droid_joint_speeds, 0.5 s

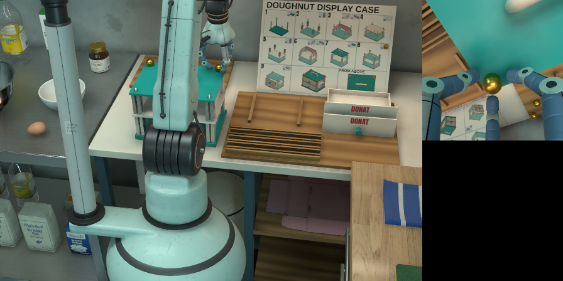R joints 2 17 99 1 57 -34, 476 -20 185, 0 0 -100, 85 52 0, 39, tips 0 -28 146, 24 14 146, -24 14 146. Torso joints 280. Base. Camera -1022 -283 1088, 77 15 -61, 17 -99 -3

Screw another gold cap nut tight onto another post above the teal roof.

[0.00, 0.00, 0.00, 0.01, 0.00, -1.93, 0.72, 0.000, 0.000, 0.000, 0.000, 0.000, 0.000, 0.000, 0.000, 0.000, 0.000, 0.000, 0.000, 0.000]
